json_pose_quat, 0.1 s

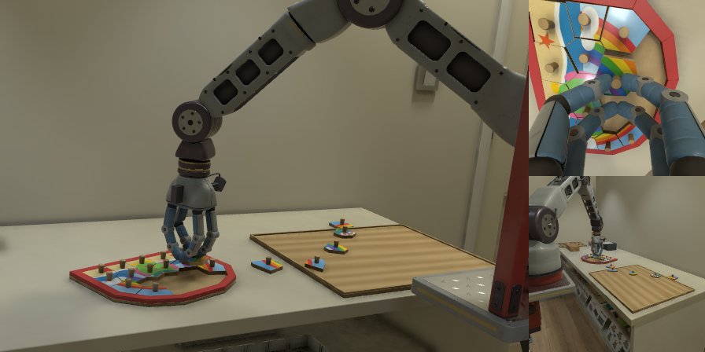R 716 463 58, 0 0 -100, -90 -44 0, 6, tips 18 -11 146, 18 11 146, -18 6 145, -18 -5 146. Camera -451 1001 478, 84 -50 -20, -49 -87 9
{"arm": {"position": [0.716, 0.463, 0.058], "rotation": [0.000, 0.849, -0.528, 0.002], "gripper": 0.006, "thumb": [0.018, -0.011, 0.146], "index": [0.018, 0.011, 0.146], "middle": [-0.018, 0.006, 0.145], "ring": [-0.018, -0.005, 0.146]}}

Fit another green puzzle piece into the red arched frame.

{"arm": {"position": [0.716, 0.463, 0.054], "rotation": [-0.001, 0.849, -0.529, -0.001], "gripper": 0.000, "thumb": [0.018, -0.002, 0.142], "index": [0.018, -0.003, 0.140], "middle": [-0.018, -0.007, 0.139], "ring": [-0.018, 0.007, 0.140]}}
